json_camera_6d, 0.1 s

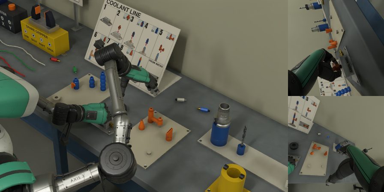R -28 -7 1580, -3 79 62, 86 -29 41, 96, tips 15 -12 123, 21 106 124, 4 106 125, -13 107 122, -28 104 102. L -156 70 1837, 17 -12 98, -98 -15 15, 13, tips 16 -27 124, 16 -65 125, 7 -45 62, -10 -43 56, -22 -42 51. Camera 1249, 3 -79 -62
{"right": {"position": [-0.028, -0.007, 1.580], "rotation": [-0.503, -0.546, 0.670, 0.864, -0.290, 0.412], "gripper": 0.096, "thumb": [0.015, -0.012, 0.123], "index": [0.021, 0.106, 0.124], "middle": [0.004, 0.106, 0.125], "ring": [-0.013, 0.107, 0.122], "little": [-0.028, 0.104, 0.102]}, "left": {"position": [-0.156, 0.070, 1.837], "rotation": [-0.132, 0.981, 0.144, -0.976, -0.154, 0.152], "gripper": 0.013, "thumb": [0.016, -0.027, 0.124], "index": [0.016, -0.065, 0.125], "middle": [0.007, -0.045, 0.062], "ring": [-0.010, -0.043, 0.056], "little": [-0.022, -0.042, 0.051]}}

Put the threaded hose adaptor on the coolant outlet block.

{"right": {"position": [-0.028, -0.007, 1.580], "rotation": [-0.503, -0.546, 0.670, 0.864, -0.291, 0.412], "gripper": 0.096, "thumb": [0.015, -0.012, 0.123], "index": [0.021, 0.106, 0.124], "middle": [0.004, 0.106, 0.125], "ring": [-0.013, 0.107, 0.122], "little": [-0.028, 0.104, 0.102]}, "left": {"position": [-0.156, 0.071, 1.838], "rotation": [-0.132, 0.981, 0.144, -0.976, -0.154, 0.152], "gripper": 0.000, "thumb": [0.017, -0.037, 0.122], "index": [0.016, -0.058, 0.123], "middle": [0.007, -0.045, 0.062], "ring": [-0.010, -0.043, 0.055], "little": [-0.022, -0.042, 0.051]}}
